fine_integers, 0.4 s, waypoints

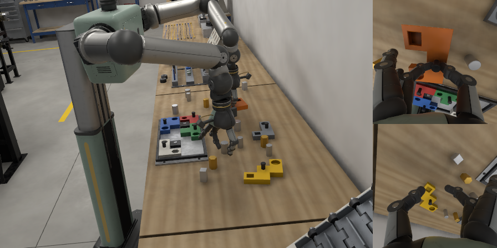R 534 -348 154, 0 0 -100, -72 69 0, 40, tips 0 -30 145, 23 102 129, 0 28 146, -23 99 133. L 505 188 100, -5 11 -99, 42 -90 -12, 8, tips 0 17 143, 23 -80 145, 0 -9 145, -23 -77 145. Base. Camera 694 -1444 772, -23 88 -42, 97 21 -9
53439,-34761,15364,-12275,28890,60,4006,0,-2958,14453,2303,10241,12934,0,2818,14609,-2303,9864,13266,50511,18833,9988,-29486,-6490,372,811,0,1666,14347,2303,-7985,14466,0,-914,14478,-2303,-7714,14496,0,0,0

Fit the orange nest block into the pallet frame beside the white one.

53427,-34804,15357,-12275,28889,57,4003,0,-2944,14447,2303,10181,12974,0,2791,14606,-2303,10271,12871,43799,9336,11404,-27447,-13128,755,79,0,-592,13265,2303,-8026,14445,0,2133,12634,-2303,-7724,14489,-9,-7,-1
